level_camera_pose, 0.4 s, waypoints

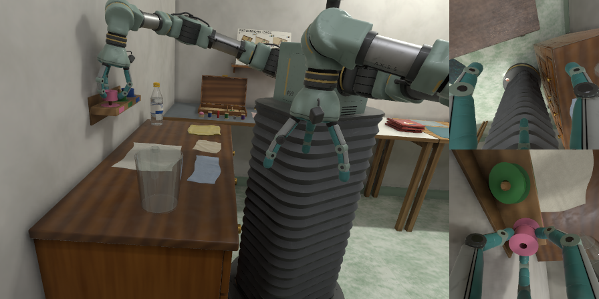R -358 170 901, -17 98 -4, 69 9 -71, 41, tips 0 -28 146, 25 14 146, -25 15 146. L 183 209 528, 0 100 0, -97 0 -23, 142, tips 0 82 147, 71 -41 147, -71 -41 147. Base. Camera 565, 3 35 94, 100 -7 0
R410543475483598496569509429041t500500500i500500500m500500500 L546552382500600500403500477142t500500500i500500500m500500500 B500500500

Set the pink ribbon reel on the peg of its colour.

R410547475483598496569509429026t500515494i481489491m519489491
